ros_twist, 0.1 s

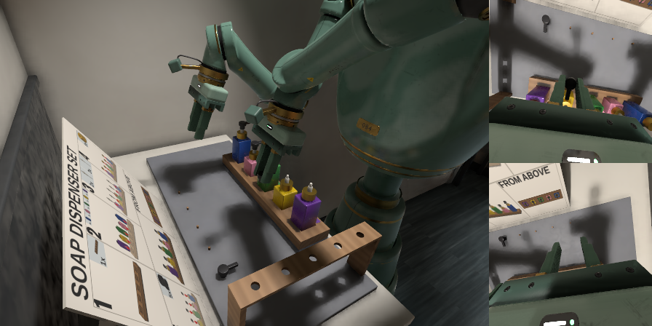R 486 -219 190, 34 0 -94, 0 -100 0, 38. L 408 -27 158, 26 0 -96, -2 -100 0, 20. Base. Camera 687 368 493, -42 -73 -54, -88 48 4

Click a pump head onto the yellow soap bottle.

right_twist: {linear: {x: 0.000, y: 0.000, z: 0.000}, angular: {x: 0.00, y: 0.00, z: 0.00}}
right_gripper: {position: 0.038}
left_twist: {linear: {x: -0.145, y: -0.019, z: 0.008}, angular: {x: 0.00, y: 0.00, z: 0.00}}
left_gripper: {position: 0.000}
cmd_vel: {linear: {x: 0.000, y: 0.000}, angular: {z: 0.00}}
